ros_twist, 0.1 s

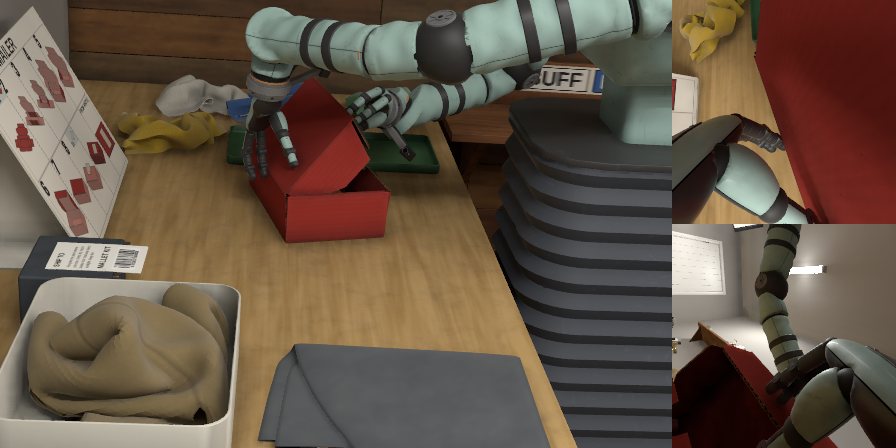R 422 -59 145, 68 70 -22, -21 47 86, 48, tips 7 -12 102, 20 48 107, 4 49 107. L 542 16 90, -27 38 -88, -52 71 47, 81, tips 13 10 103, 18 -79 106, 3 -90 105. Base. Camera 569 1490 645, -8 -91 -40, -100 5 7

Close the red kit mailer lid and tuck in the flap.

right_twist: {linear: {x: -0.003, y: 0.002, z: 0.002}, angular: {x: -0.01, y: 0.43, z: -0.01}}
right_gripper: {position: 0.047}
right_thumb: {thumb_x: 0.000, thumb_y: 0.000, thumb_z: 0.000}
right_index: {index_x: 0.000, index_y: 0.000, index_z: 0.000}
right_middle: {middle_x: 0.000, middle_y: 0.000, middle_z: 0.000}
left_twist: {linear: {x: -0.008, y: -0.007, z: 0.004}, angular: {x: 0.04, y: -0.03, z: 0.09}}
left_gripper: {position: 0.081}
left_thumb: {thumb_x: 0.000, thumb_y: 0.000, thumb_z: 0.000}
left_index: {index_x: 0.000, index_y: 0.000, index_z: 0.000}
left_middle: {middle_x: 0.000, middle_y: 0.000, middle_z: 0.000}
cmd_vel: {linear: {x: 0.000, y: 0.000}, angular: {z: 0.00}}
